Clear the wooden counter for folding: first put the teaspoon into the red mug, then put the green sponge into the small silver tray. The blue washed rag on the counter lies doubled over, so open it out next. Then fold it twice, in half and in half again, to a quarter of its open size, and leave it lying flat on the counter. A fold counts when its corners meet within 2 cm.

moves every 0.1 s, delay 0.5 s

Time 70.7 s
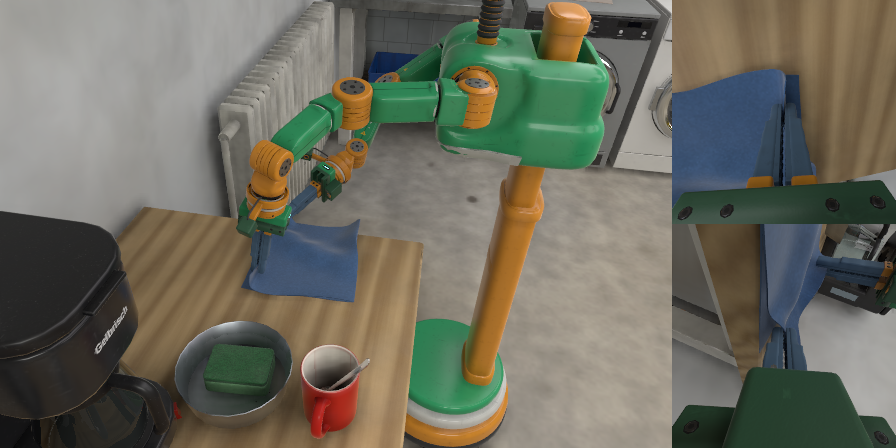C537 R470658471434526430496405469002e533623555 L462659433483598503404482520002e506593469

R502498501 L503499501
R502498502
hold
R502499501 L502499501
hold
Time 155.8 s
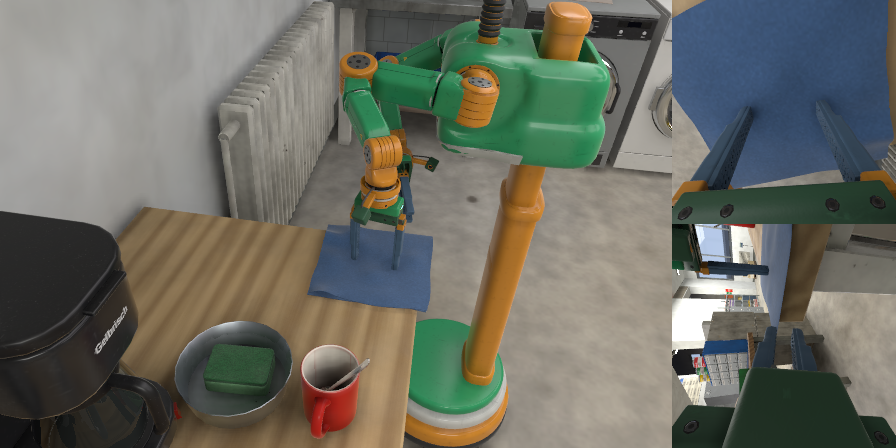C537 R538662478506526404498597526016e534621580 L517662443499600499407500537069e509589491

R501500498500501500500 L521497475504495517500
R503501494500503500500 L522498477504495517500
R507501490500504500500 L523499480504496516500
R508501489500505500500 L524500484504496517500
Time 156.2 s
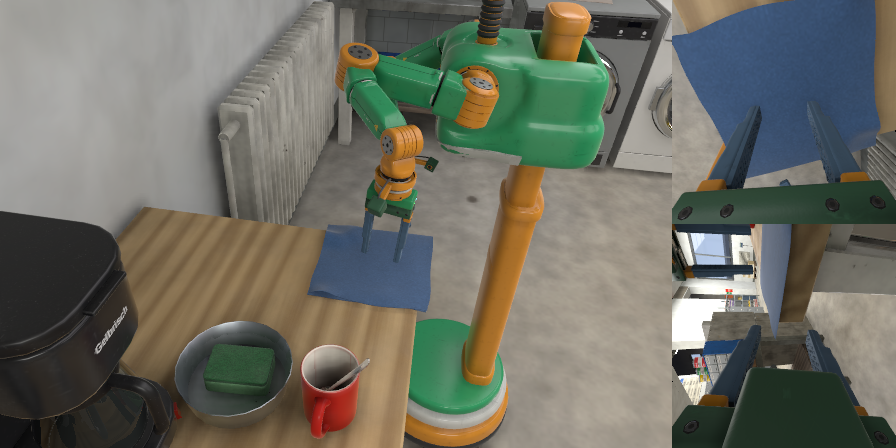C537 R538662478506526404498597526050e534622580 L521654437486599503406486532049e507580474

R507502489500505501500 L525502486504497517500
R507502488500506501500 L524506487504498517500
R506502489500506500500 L521511489504498517500
R503502494 L516523493504498517500
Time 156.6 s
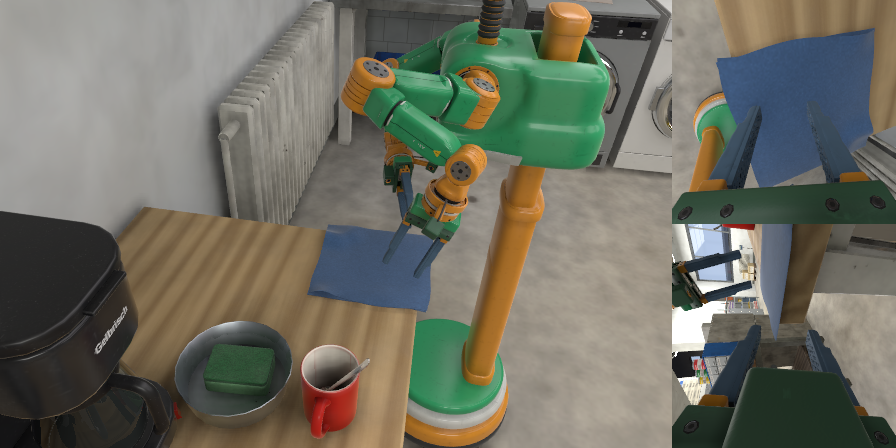C537 R538662475504526403499597526050e540628581 L529653426461592508411460524049e516579444

L510533497503499516500
L505524500501499510500
L502508501
hold
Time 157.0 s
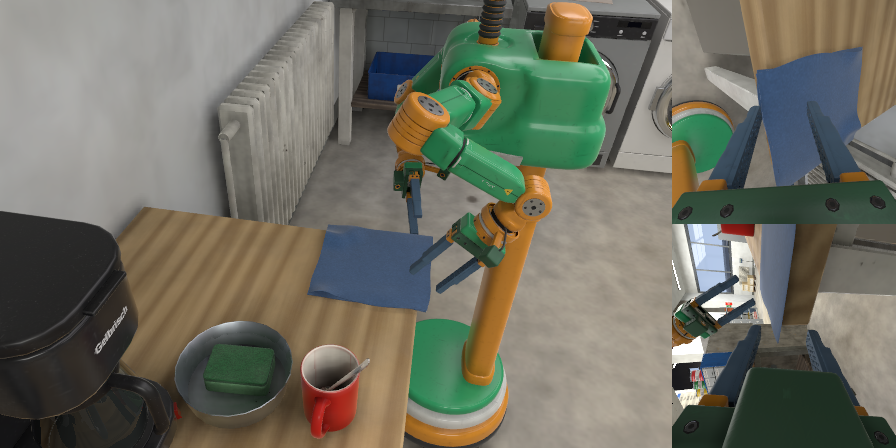C537 R542663469495526404501596526050e554641577 L540656419436576514426434516049e536586425

hold
hold
hold
R500500500
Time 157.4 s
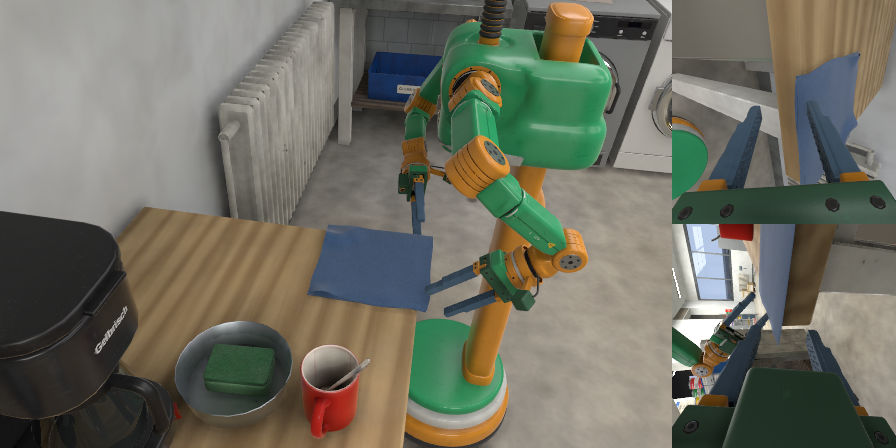C537 R542663469494526404501596526050e555641577 L543665418424563515438423513049e551595419

L500500500
hold
hold
hold
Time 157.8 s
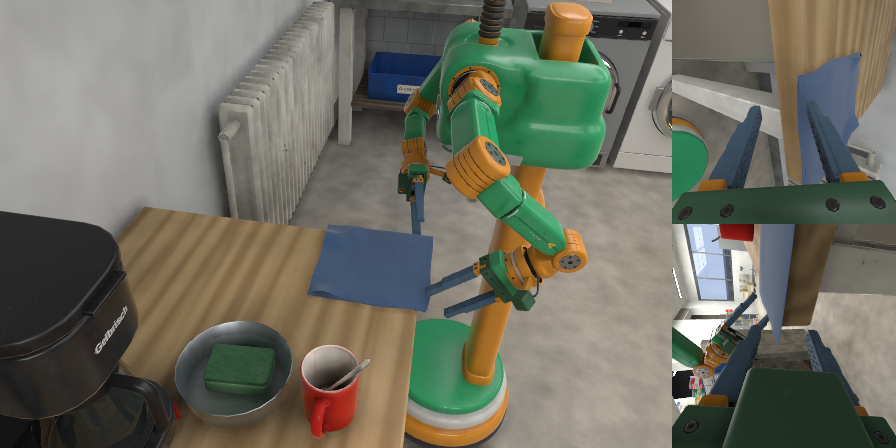C537 R542663469494526404502597526050e555641577 L543665418425564515437423513049e550595420

R500500492 L491500503
R499500484 L481500505
R499500482 L476500506
R499499483 L477498505
R499493489 L486489504
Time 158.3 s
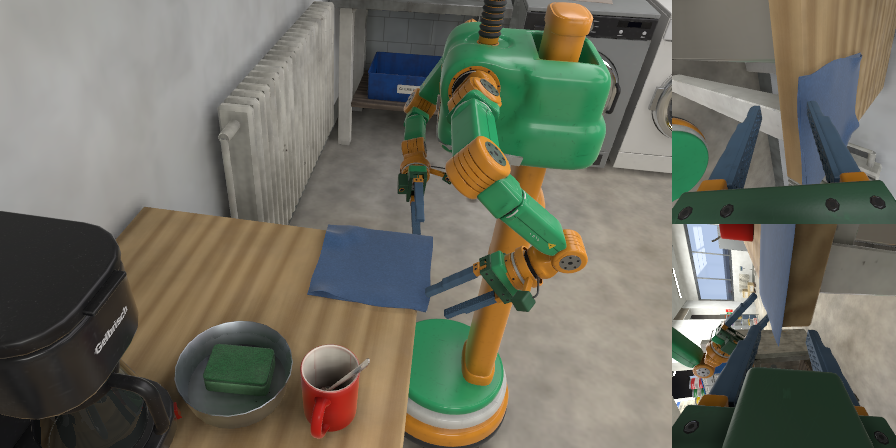C537 R542663469494526404502597526050e555641576 L543665418425564515437423513049e550595420

R500487496 L495481502
R501490500 L500485501
R501496501
L501499501
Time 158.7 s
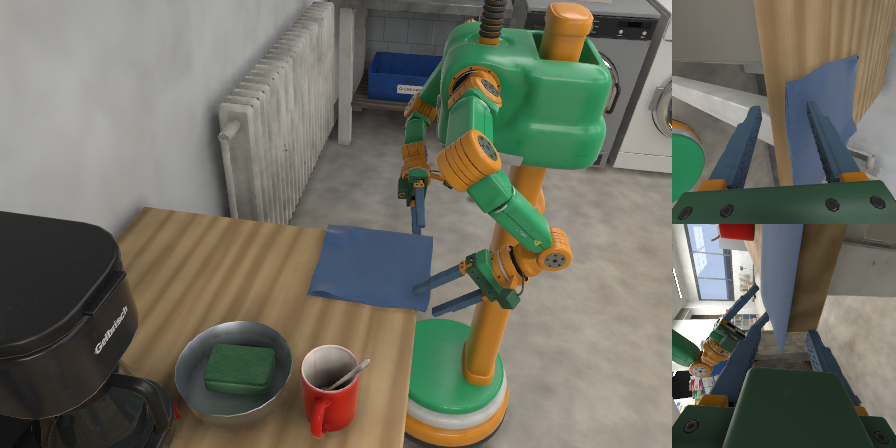C537 R541663462495526404501597526050e555643569 L535665419425564515437424513049e544591421

hold
R500500501500500500460 L501500501500500500460
R500500501500500500460 L501500501500500500460
R501500501499500500460 L500500501500500500460
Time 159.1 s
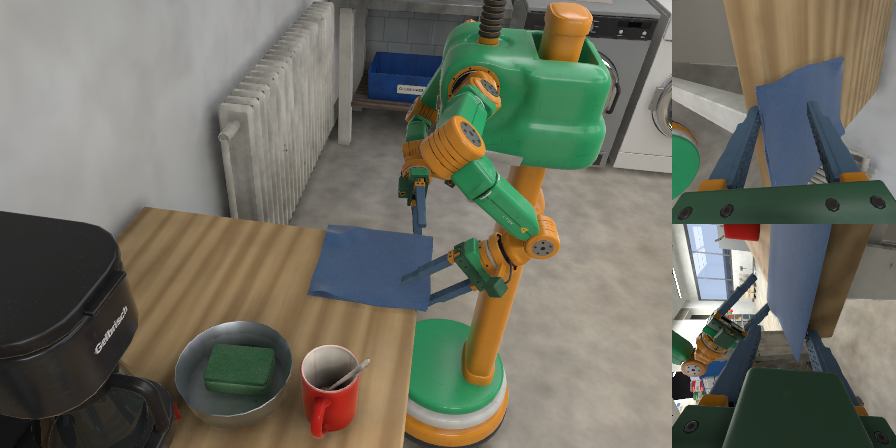C537 R541659460494526404502596526050e555643567 L532659420425565515437424513049e540588423

R501500501 L500499501500500501476
hold
L500500501
hold
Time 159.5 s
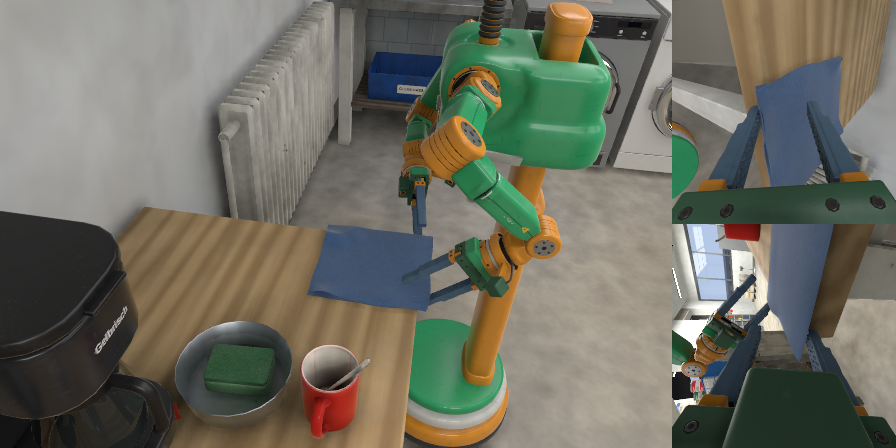C537 R541659460494526404502596526020e555643568 L533660420425565515437424513024e541588422

hold
hold
hold
R500497500498502493500 L500497501499500497500
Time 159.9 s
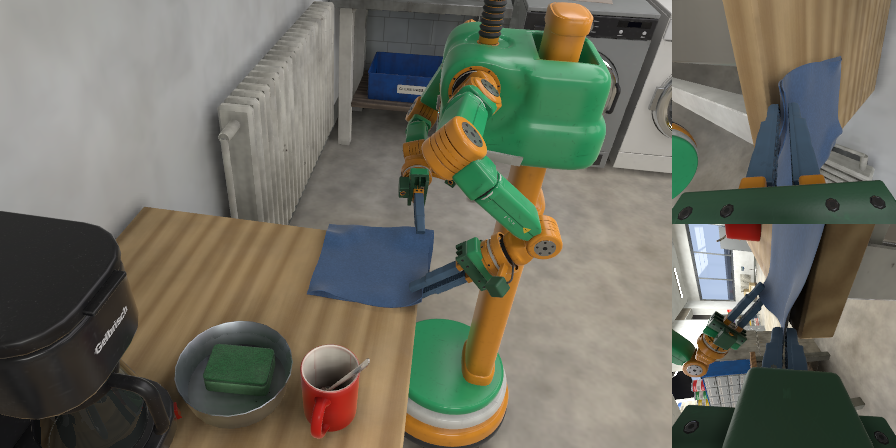C537 R541659460494526403502597526003e555643568 L533659420425564515437423513003e541588422

R499495500495503486500 L500493501499500495500
R498494501493504484500 L499492502499500494500
R498493502493504484500 L498492502499500495500
R498493501494504483500 L498492502499500495500
R497493501494503483500 L498492501499500495500
R497492501493503483500 L497492501499501495500
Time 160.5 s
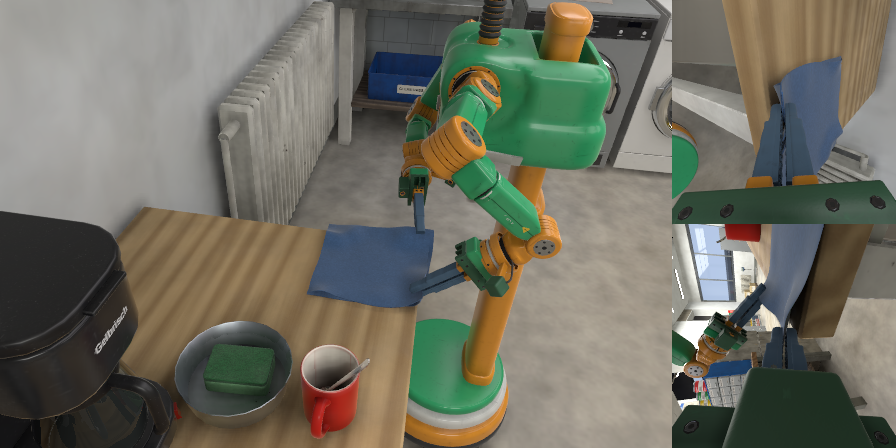C537 R541658459494524403509597523003e555643568 L532659420427566514435425513003e538586424

R496493501493504483500 L496492502499501495500
R496493501493503484500 L497492502499500494500
R496492501493503484500 L497492502499500494500
R495493502494503483500 L496492502499500493500
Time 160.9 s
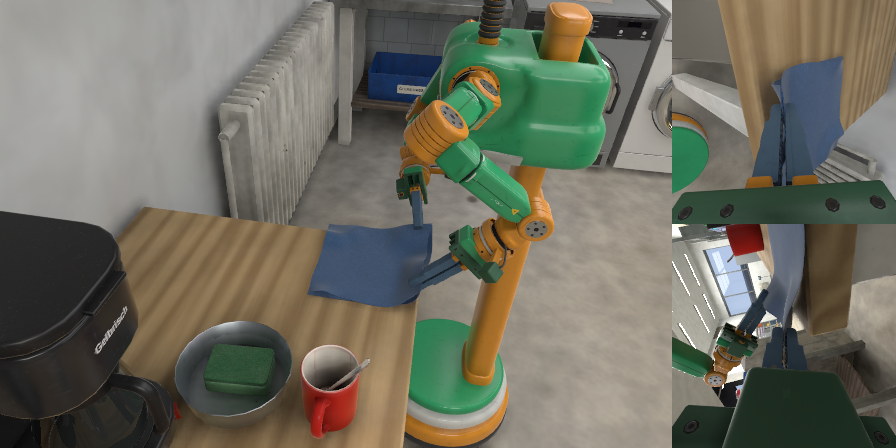C537 R540656459494516401534593513003e555643569 L532655420433573513429431514003e532582428

R495493502494502483500 L495492502499500492500
R495493502493502483500 L494492502498500492500
R494492502493502483500 L493492502498500492500
R493492502494502483500 L493492502498500491500
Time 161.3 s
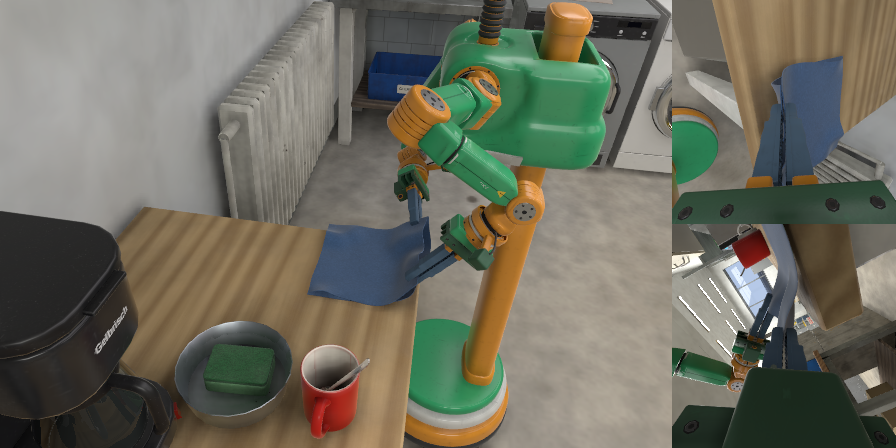C537 R537652460491507401559581500003e550640569 L530651421440579512422439516003e526579433

R492492502494502483500 L493493502498500490500
R491492502494502483500 L492493503498500490500
R491493503494501483500 L490493503498500490500
R490494503494501483500 L490493503498500490500
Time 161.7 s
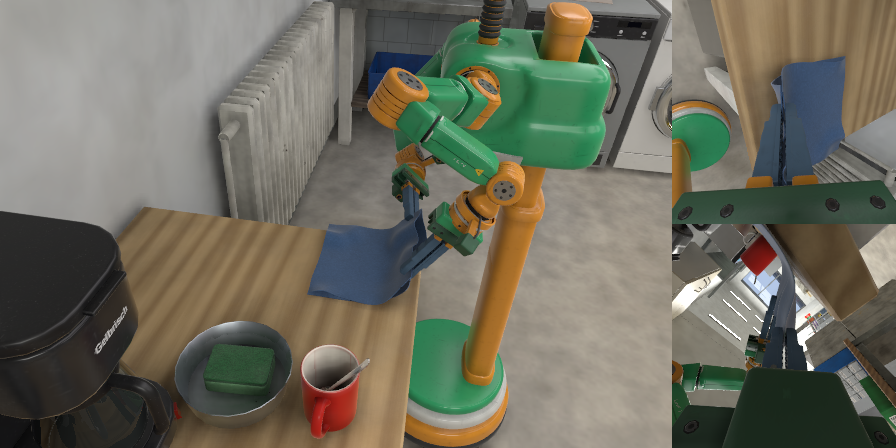C537 R535649460489500401576565492003e542635569 L527648421450586510416449517003e518576443

R490494503494501483500 L490494503498500489500
R490494503495501483500 L488494502497500489500
R488494503495501482500 L488494503497500489500
R487495504495501482500 L487494504498500489500
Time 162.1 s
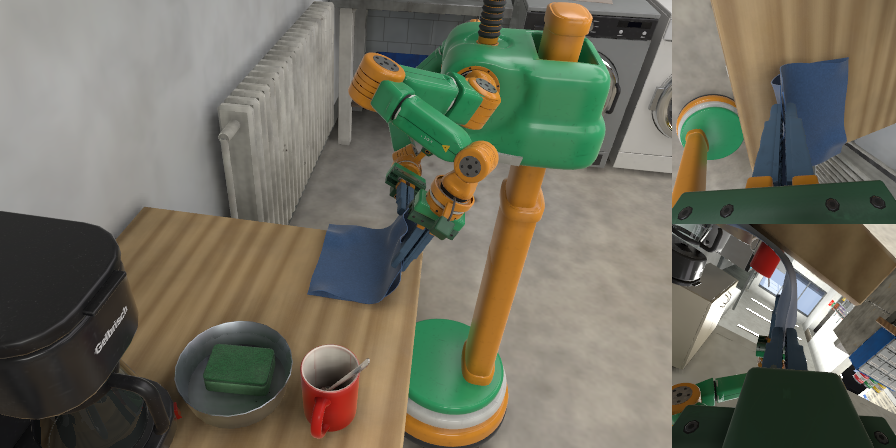C537 R530646461486494401591539484003e540632569 L522645422466594506408465518003e512575456

R488496504495501484500 L487495503498500490500
R493497502497501490500 L492498502498500494500
hold
hold
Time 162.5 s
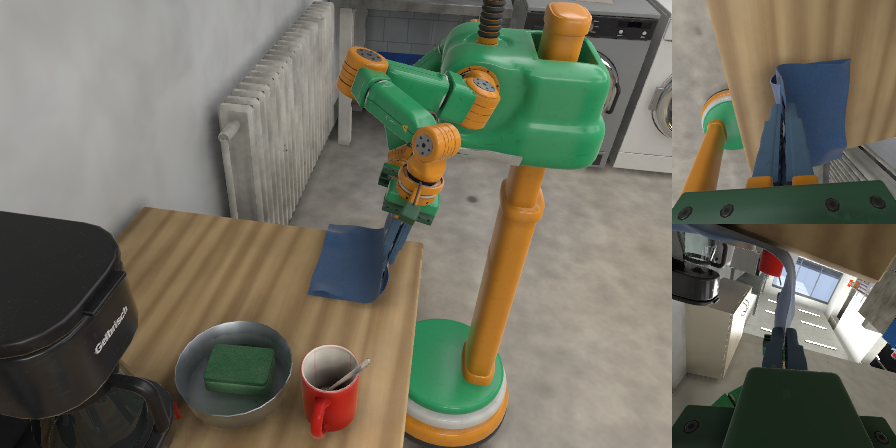C537 R526643462483490402597516482003e537630568 L518642423481598503404480519003e508578468

hold
R501500501 L501499501
hold
R497500502500500496500 L497500502500500498500
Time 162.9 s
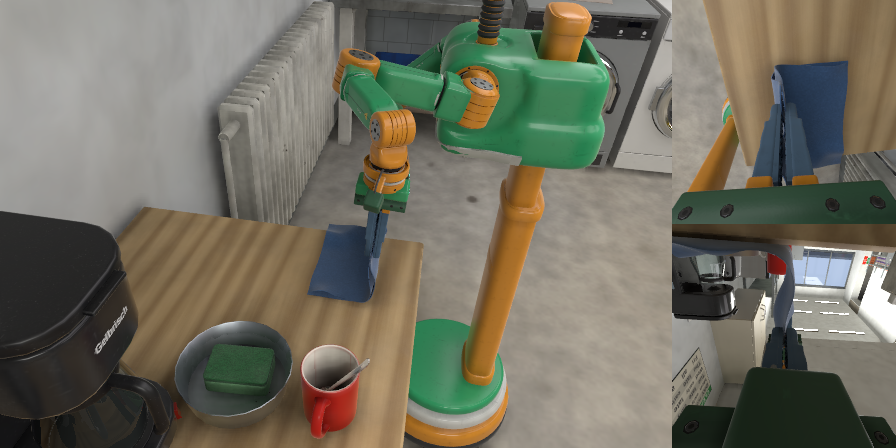C537 R521642463480489403598496480003e536629568 L513641424493600500402493520003e507580474

R492501504499501488500 L492501502499500494500
R488502505497501483500 L488501503499500492500
R487503505497501482500 L487502504498500492500
R488504504498501482500 L488503504498500493500
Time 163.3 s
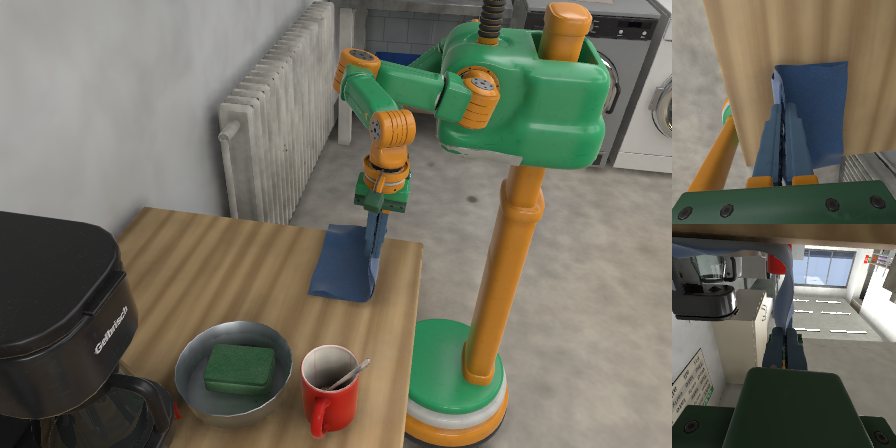C537 R521642463480489403598496480003e536629568 L513641424493600500402493520003e507580474

R489505504498501482500 L488503504498500493500
R490505504497501482500 L489504503499500493500
R490505503498501481500 L489505503499500493500
R490506503499502481500 L490505503498500493500
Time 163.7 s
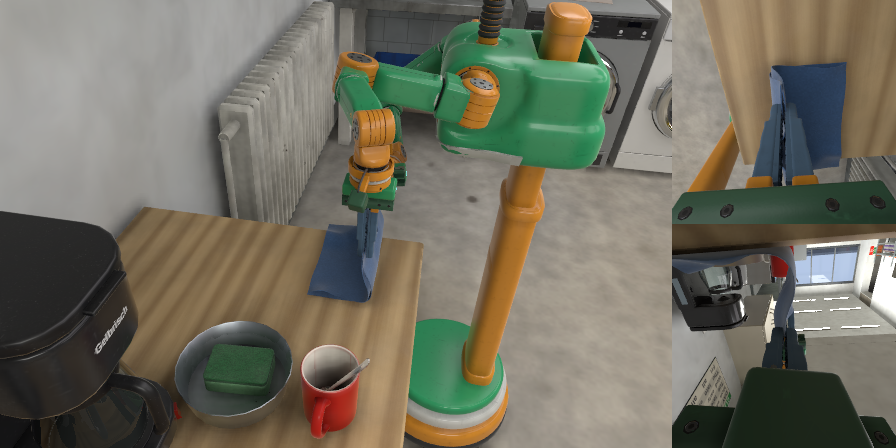C537 R516643464477490403595475480003e535627569 L508642425504600499402504520003e506584477

R490507503499502482500 L490506503498500494500
R490508503498502482500 L490508503499500494500
R491509503499502482500 L491509502499500494500
R492510502500502481500 L491509502499500495500
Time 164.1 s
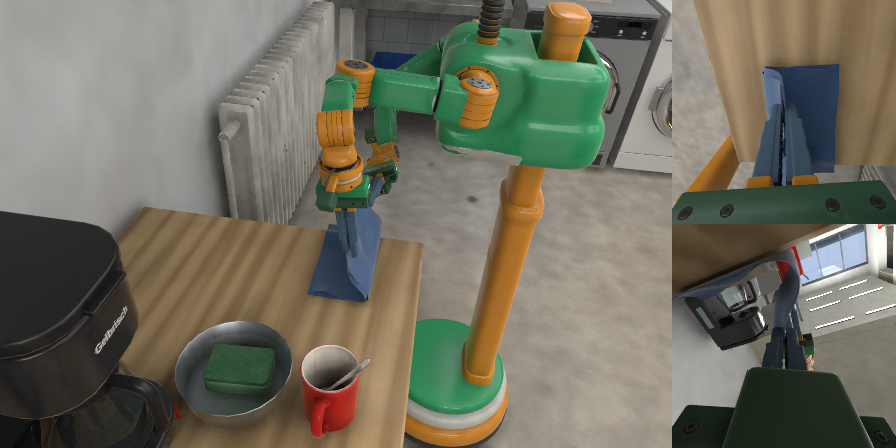C537 R511645466474494404584449480003e534626569 L503644426516599497403517519003e506588478

R493510502500502482500 L492509502499500496500
R494509502500502482500 L493510502499500496500
R495509503500503482500e497495498 L494510502499500496500
R495509502501503482500e497496498 L494510502499500497500
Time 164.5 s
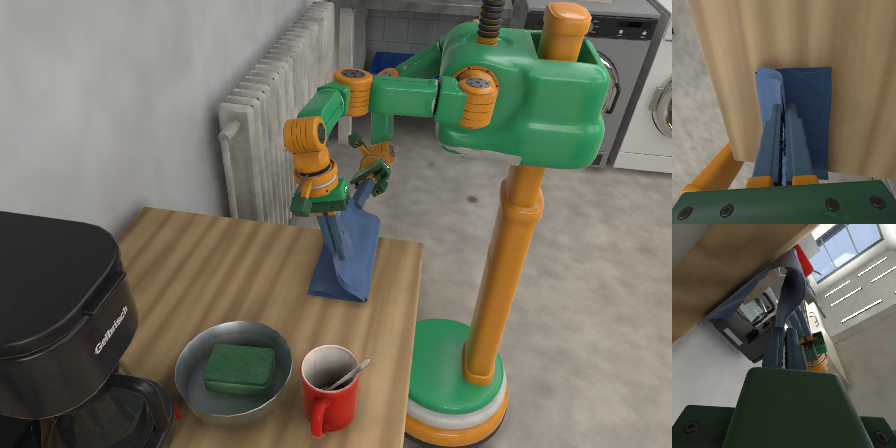C537 R507648466470499404568430480003e534625568 L498647427526596495405526519003e505592476

R495510502501503481500e498498499 L494511502499500497500
R496510502501503482500 L495511502499500497500
R497510502501504482500 L496511502499500497500
R498507501501503486500 L498509502
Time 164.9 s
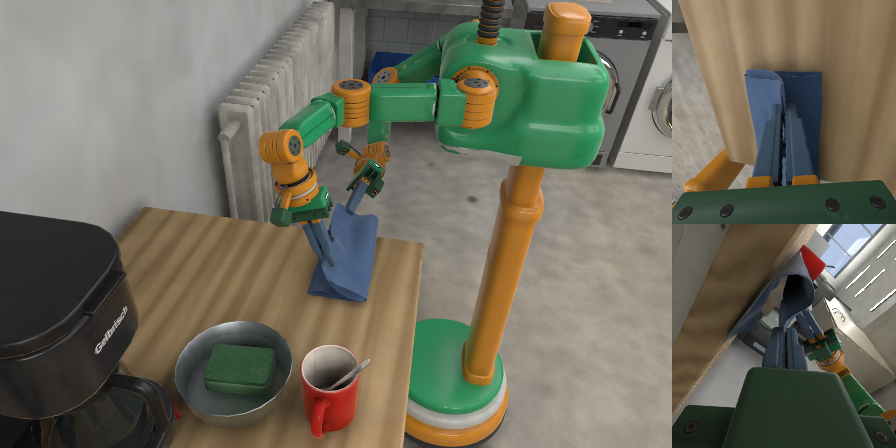C537 R503653467468508406543412478003e533624568 L494652428534594493408535518003e505595472

R500503501500501493500
L501500501
hold
hold
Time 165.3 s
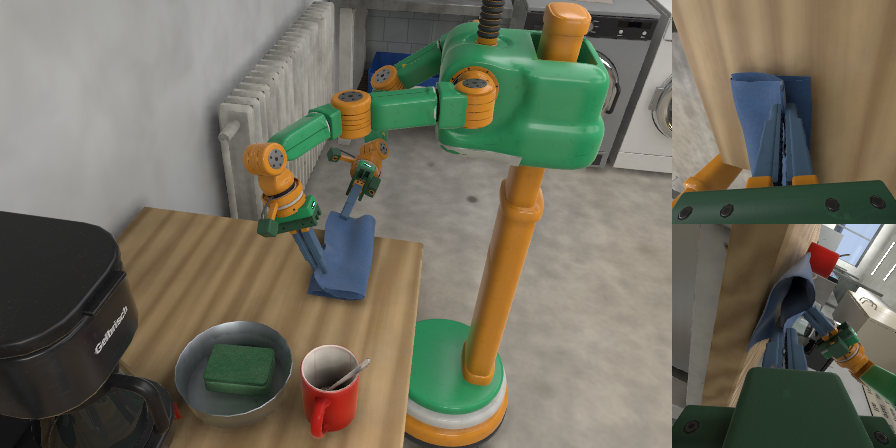C537 R501657468467517407519405476003e532623567 L492656428539592492410540518003e506599468

hold
hold
R502498501
hold
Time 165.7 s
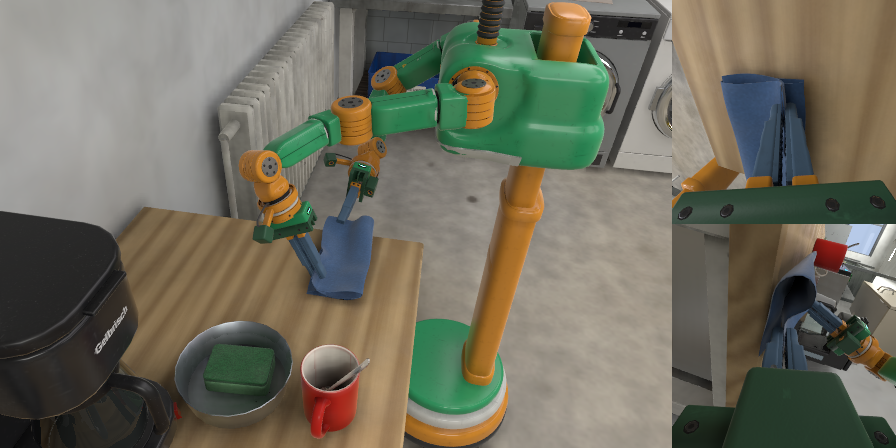C537 R500659468468520408509404475003e532624567 L491658429539592492410540518003e506599467

hold
L503499501
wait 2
R502497501500500500514 L502499502500500499525
R502496501
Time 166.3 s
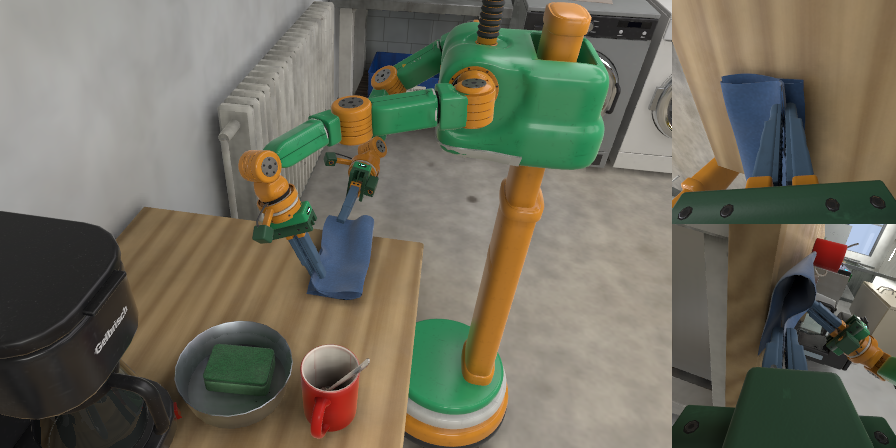C537 R500658468468520408510404475003e532623568 L491658429539592492410540518003e506599467

R502496500 L502499501500500500500
R503496502 L501497501500500501500
R505495511 L496488502501500505500
R508494520 L492478503501500508500
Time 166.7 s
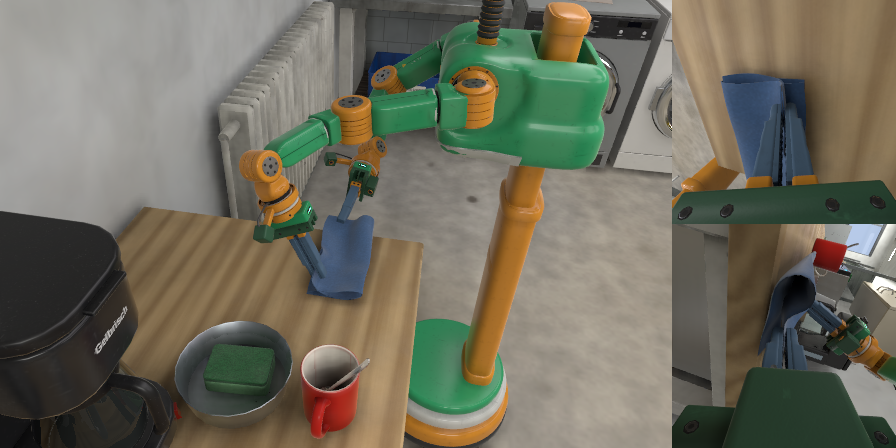C537 R500658468468520408510404475010e532623568 L491658429540591492410541518016e506599467

R512493527 L493473506501498511500
R515491531 L498475508501495512500
R517488536e505485534 L506484509501491512500
R519485539 L514492509501489511500
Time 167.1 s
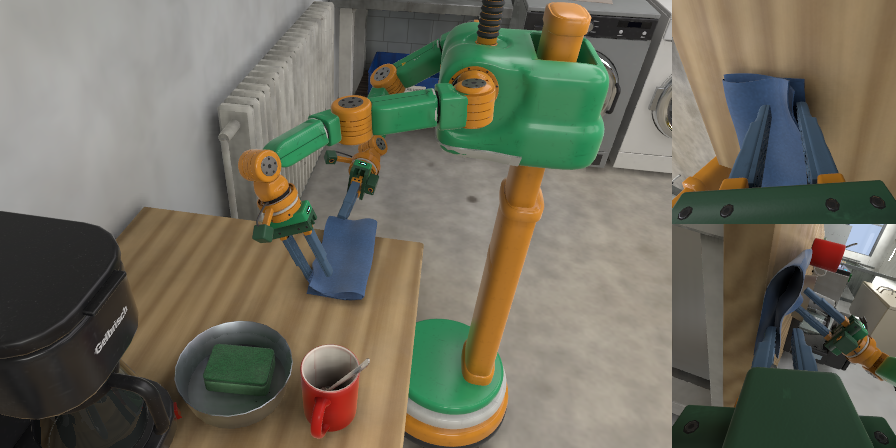C537 R501657470467521408509404475017e531621570 L490656429537592492409538518028e506597468

R520484540 L517495510500488510500
R519485537 L518496510500487509500
R513490523 L519497510500486509500
L518498509500487509500
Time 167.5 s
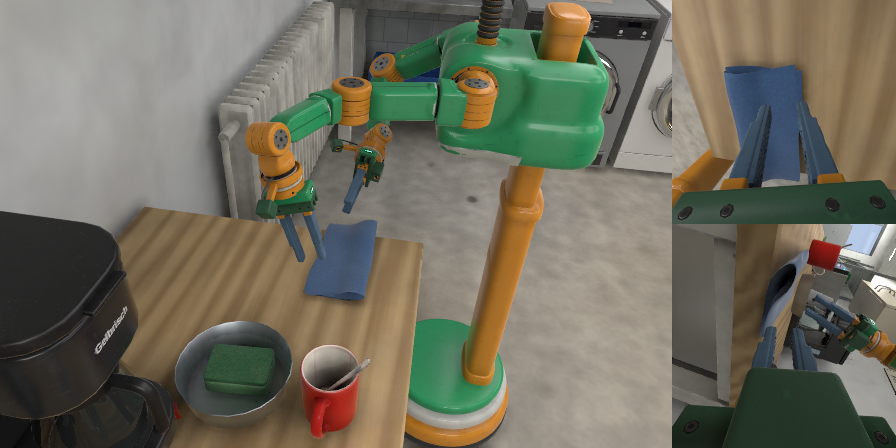C537 R505654481467521408509404475017e533616583 L488646431523597495404523513028e506590476

L511499506501492505500
hold
hold
hold
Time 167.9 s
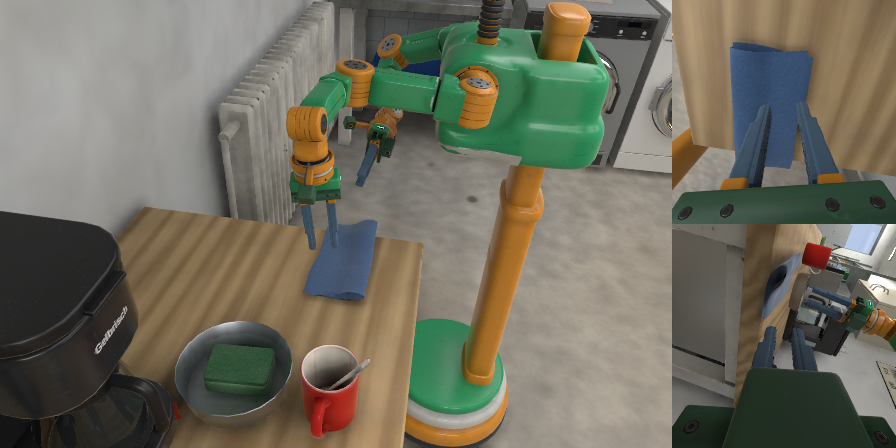C537 R513648498467521408509404475017e540611598 L495644435506600499400506495028e507587485

hold
Le502487499
Le506470498
L501500501e508466495
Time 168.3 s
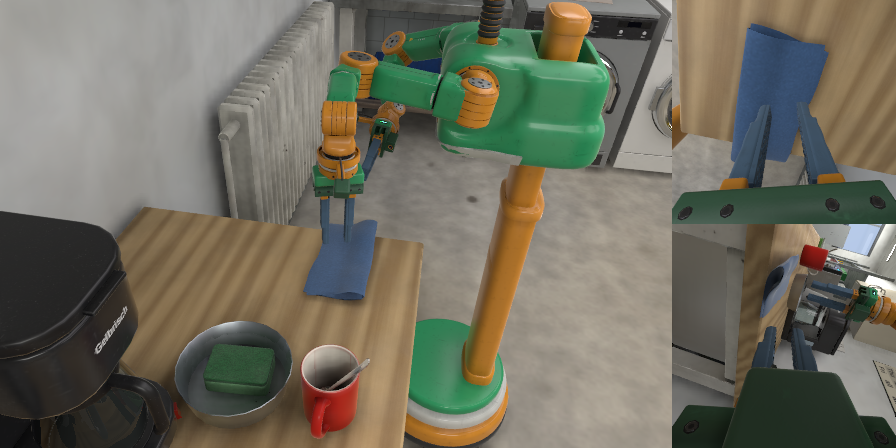C537 R513647498467521408509404475017e541612598 L498644437499600500401499485028e508586487

Le510467493
Le512468490
Le513471487
L501499501e513473485
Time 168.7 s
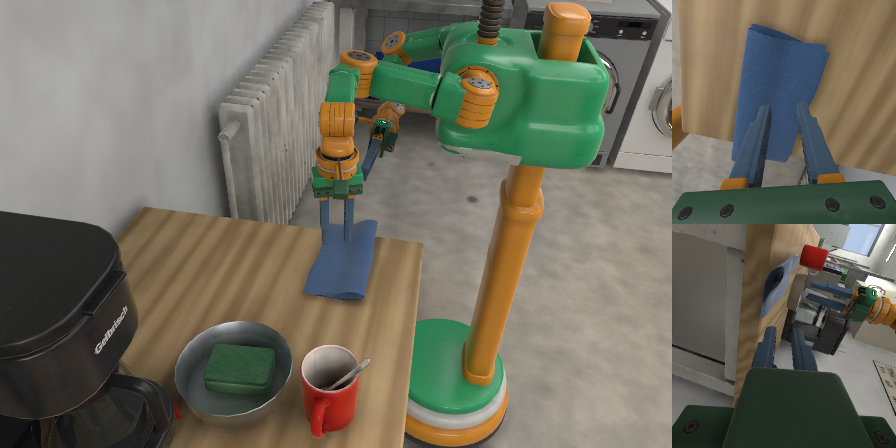C537 R513647498468521408509404475017e541612598 L498644437500600500401500485028e509580486

L501499501500500500540e514476483
L502500504500495500540e510485490
L505502507500487500529e504495502
L507503508500483500500
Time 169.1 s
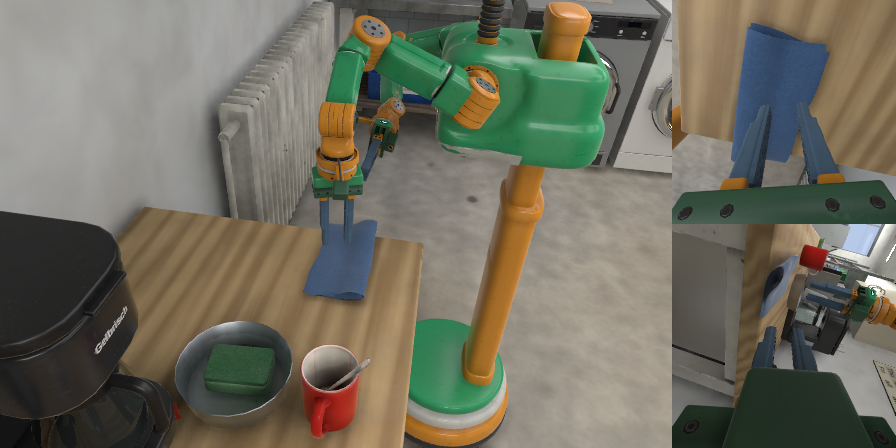C537 R513647498468521408509404475017e541612598 L498644437500600500401500485028e514566482

L508503509500482500500
L508502509500482500500
L508503508500482500500
L508503508500482500500
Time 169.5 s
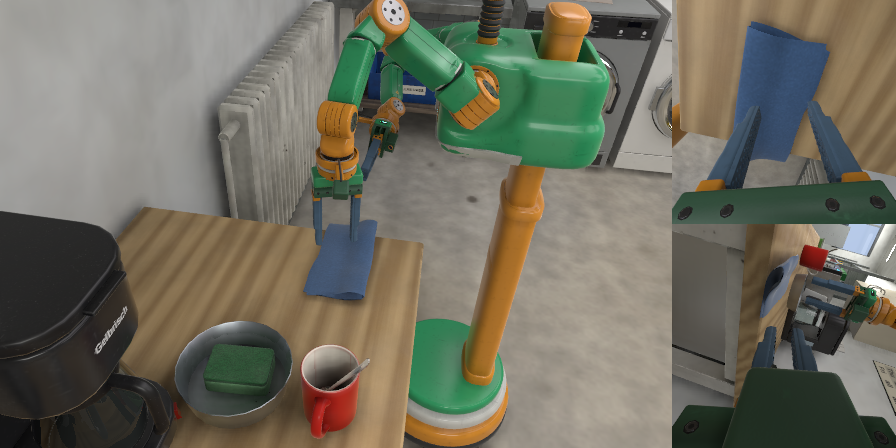C537 R513647498468521408509404475017e541612598 L499644438500600500402500479069e518559478

L508503508500482500500
L508503508501482500500
L508503508501482500500
L508503508500482500500
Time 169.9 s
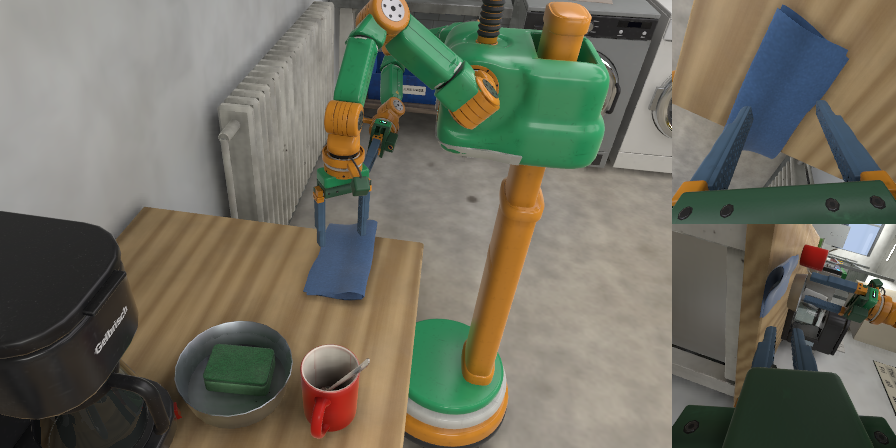C537 R513647498468521408509404475017e541612598 L502646442500600499413499450069e518560482

L507503509500483500500
L507503509500482500500
L508503508500482499500
L508503508501482499500e501502506
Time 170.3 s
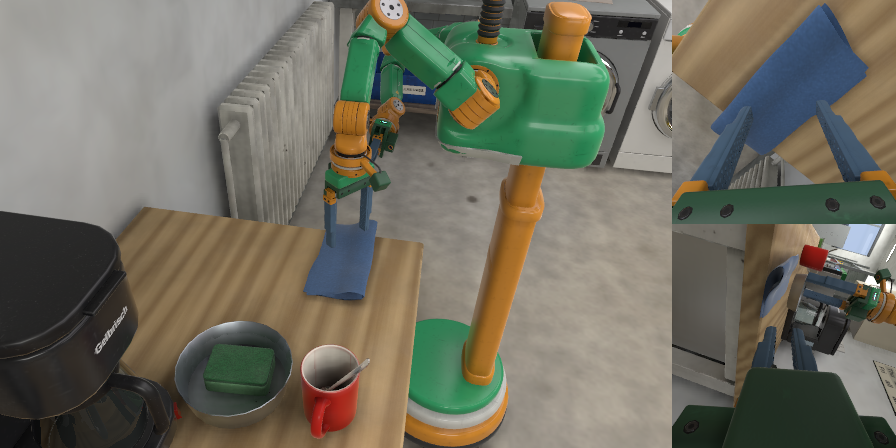C537 R513647498468521408509404475017e541612598 L504647444499600500428499431069e518561486

L508504508501482500500e502501505
L507511507500485500500e498505503
L505519506500489500500
L504521504500493500500
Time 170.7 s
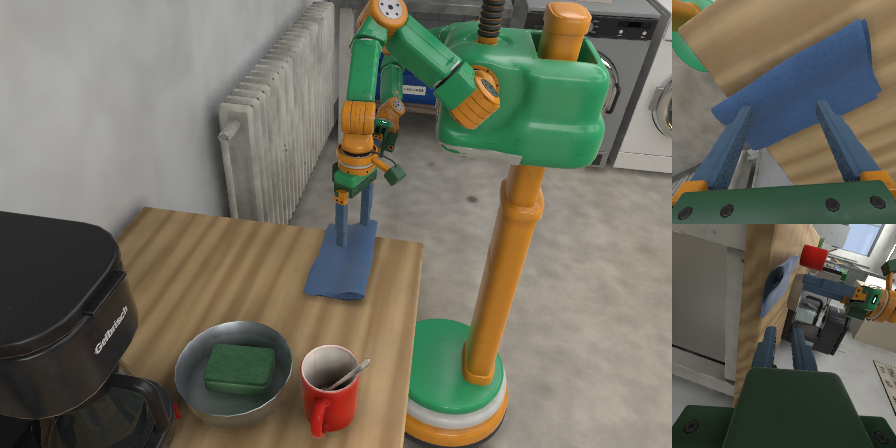C537 R513647498468521408509404475017e541612598 L507649448499600499449499414069e518563491

L503517501
L503514500
L503513500
L502510500
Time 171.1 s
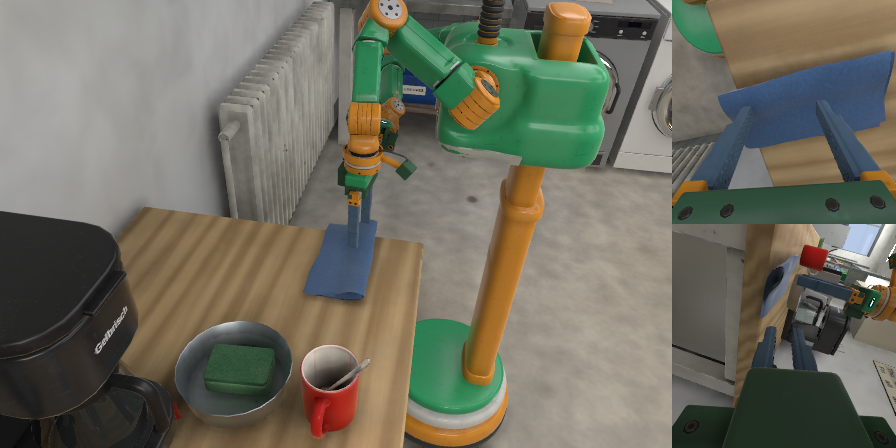C537 R513647498467521408509404475017e541612598 L510654451500600499473499404069e518565492

hold
hold
hold
hold
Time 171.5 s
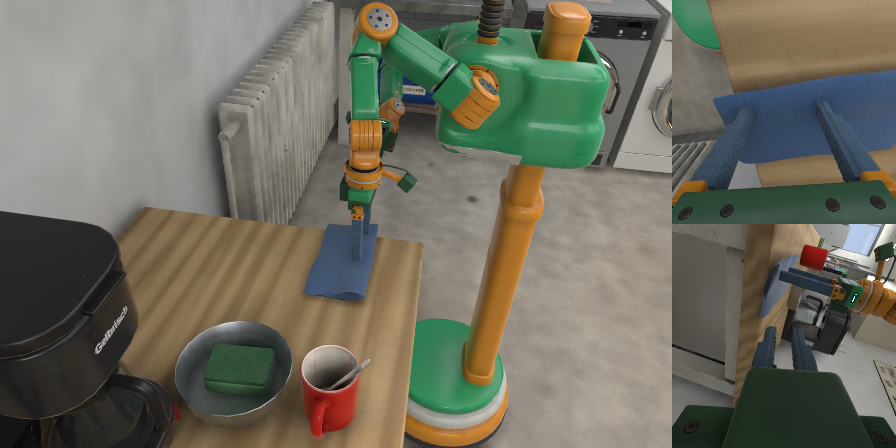C537 R513647498467521408509404475017e541612598 L511660452500600499475499403069e515568490

L501504499
L500503497
L499503490
L498503483
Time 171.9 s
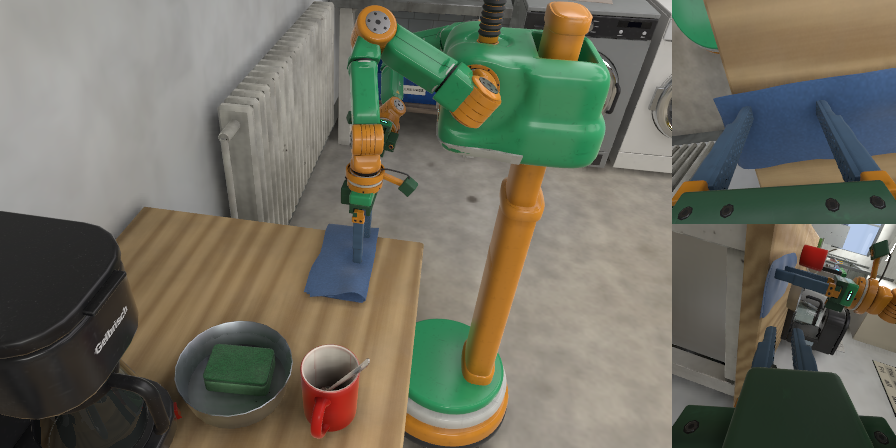C537 R513647498468520408509404475017e541612598 L511661452500600499475499403069e514568490

L497503479
L496503478
L496503479
L496501481
L498488487
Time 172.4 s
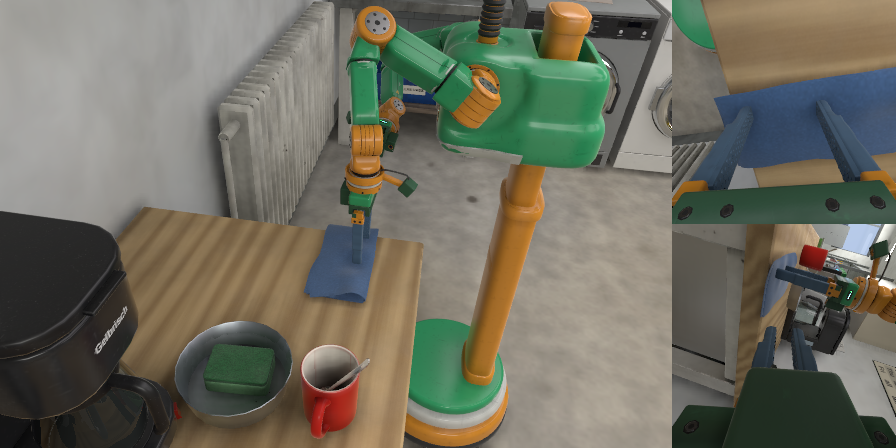C537 R513647499467520408509404475017e541612598 L510661449500600499475500403069e513569487

L499475491
L497474482500500501500
L495484469
L493492460
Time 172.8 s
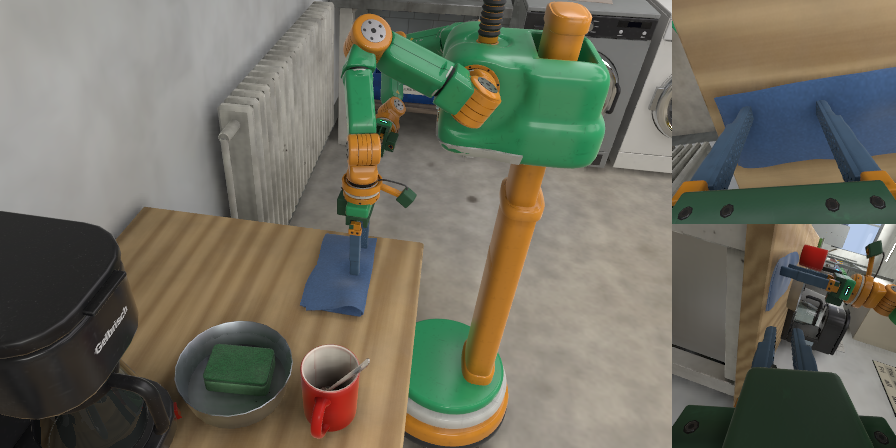C537 R513647499467520408509404475017e541612598 L509661441500600500475500403069e511571480

L493496459e498507466
L496498472
hold
hold
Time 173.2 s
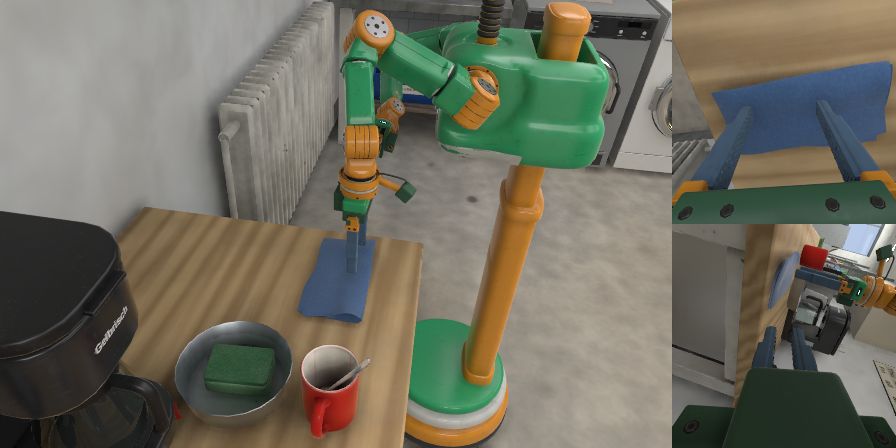C537 R513647498468520408509404475017e541612598 L507652432500600500475500403069e512568476

hold
hold
hold
L501501499
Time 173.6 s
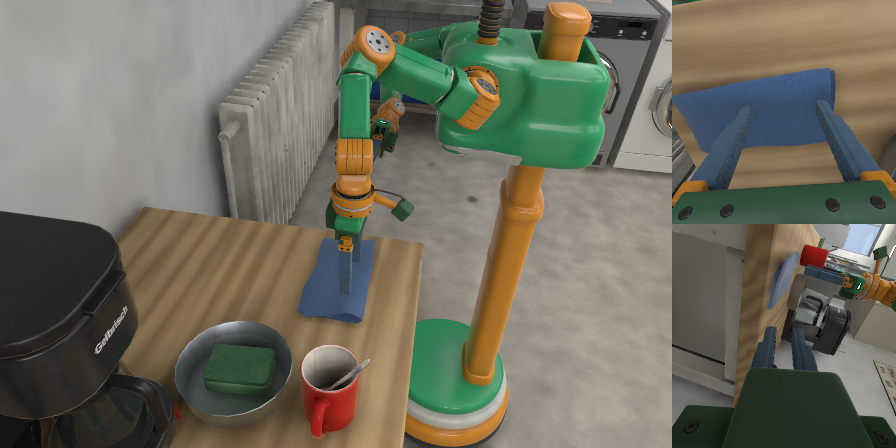C537 R513647498468521408509404475017e541612598 L504651420500600501475501403069e511570466

L500500499
hold
hold
hold
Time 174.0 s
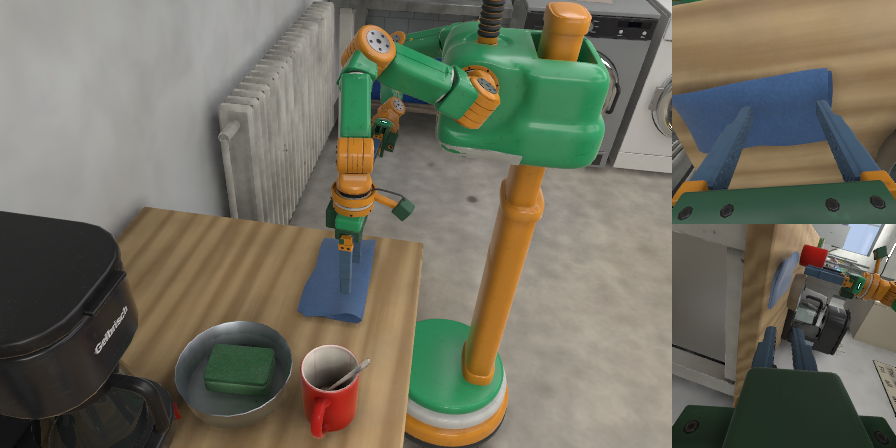C537 R513647498468521408509404475017e541612598 L504651420500600500475500403069e511570466

L501511501
L500521501
L498521502
L497516503
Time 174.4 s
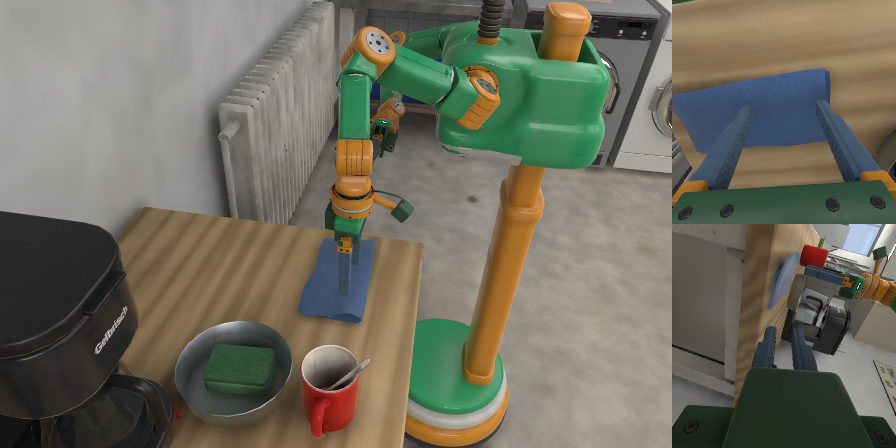C537 R513647498468521408509404475017e541612598 L504651420500600500475500403069e511570466

L498511503
L500507502
L501504501
L501503501
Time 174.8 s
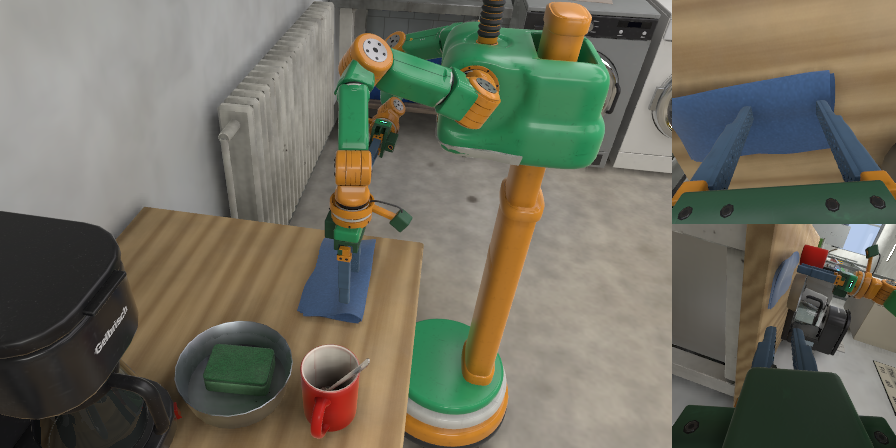C537 R513647498467521408509404475017e541612598 L503658420500600500475500403069e510574464

hold
hold
L501485502
L500468505
